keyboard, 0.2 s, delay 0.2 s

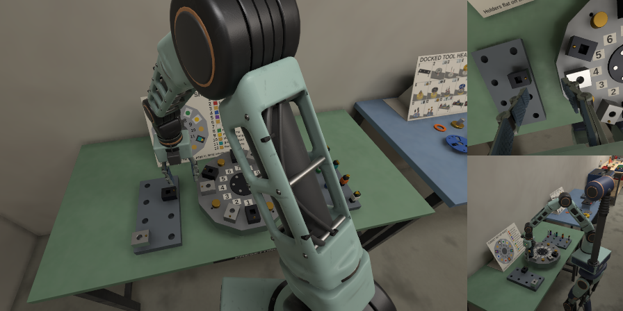R -169 591 415, 0 100 0, 98 0 21, 66. Base. Camera 724, 0 76 65, 100 0 0

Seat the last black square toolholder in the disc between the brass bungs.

> a17 f18 e1
